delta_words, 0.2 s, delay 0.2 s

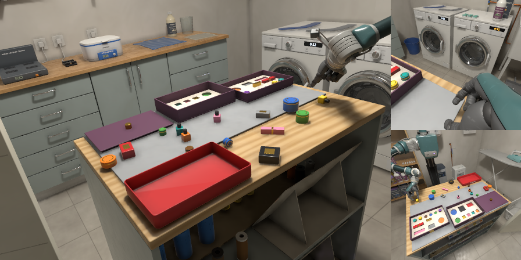R 398 375 1035, -38 84 38, 69 -2 73, 16, tips 15 25 124, 15 69 126, 6 43 74, -9 40 66, -21 39 59. Base. Camera 449, -5 45 89, 99 10 0

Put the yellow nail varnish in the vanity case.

R right 27 down 19 near 37 tipaway 6 cw 10 tipleft 6 open 1t500500500i500499500m500501500r500500500l500500499
